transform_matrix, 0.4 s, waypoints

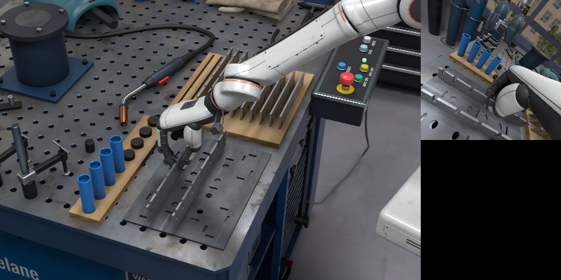R 646 338 52, 3 6 -100, 95 30 5, 0, tips 21 56 176, 33 76 178, 10 76 178, -14 61 79, -31 59 72. Base. Camera -189 1246 1129, 49 -60 -63, -78 -63 0
matrix: -0.307 0.951 0.033 0.646 0.950 0.305 0.062 0.338 0.049 0.051 -0.998 0.052; gripper: 0.000; thumb: 0.021 0.056 0.176; index: 0.033 0.076 0.178; middle: 0.010 0.076 0.178; ring: -0.014 0.061 0.079; little: -0.031 0.059 0.072
base: 0.000 0.000 0.000

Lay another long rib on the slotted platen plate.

matrix: -0.307 0.951 0.034 0.646 0.950 0.304 0.064 0.338 0.050 0.051 -0.997 0.048; thumb: 0.024 0.084 0.165; index: 0.030 0.063 0.172; middle: 0.008 0.062 0.170; ring: -0.014 0.062 0.079; little: -0.030 0.059 0.072
